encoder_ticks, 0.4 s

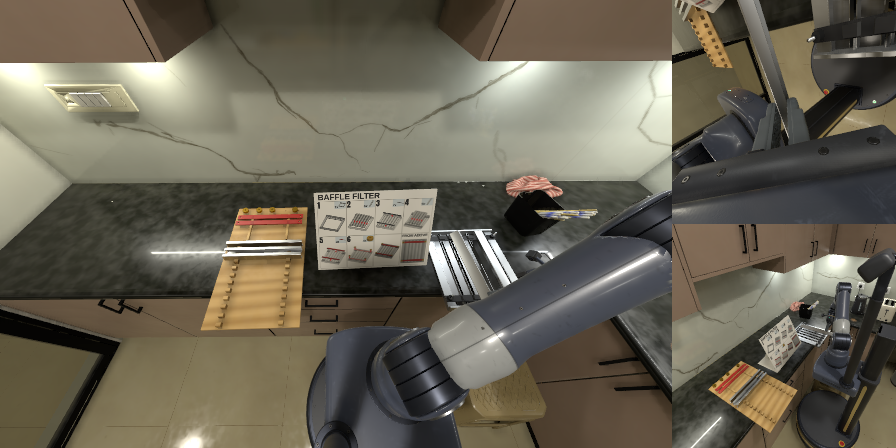R joints 66 54 79 14 95 -76, 249 -294 165, -6 75 -66, 6 -65 -75, 11. Torso joints 575. Base. Head 0 52. Camera 16 151 787, 62 0 -78, 0 -100 0
2801,2660,2944,2211,3125,1183,11,575,0,0,2048,2048,2634

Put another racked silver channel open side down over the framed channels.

2743,2819,2793,2288,3135,1244,0,575,0,0,2048,2048,2633
